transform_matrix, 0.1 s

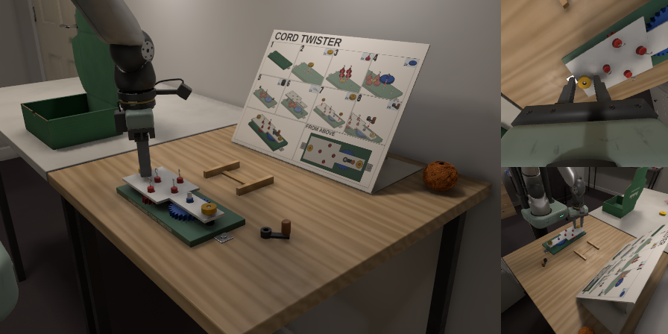R 416 44 48, 0 0 -100, -43 -90 0, 35. Camera 49 -727 383, 59 72 -38, 77 -64 -2
matrix: 0.904 -0.428 0.000 0.416 -0.428 -0.904 -0.003 0.044 0.001 0.003 -1.000 0.048; gripper: 0.035

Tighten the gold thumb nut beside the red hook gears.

matrix: 0.917 -0.399 0.000 0.415 -0.399 -0.917 -0.003 0.044 0.002 0.003 -1.000 0.048
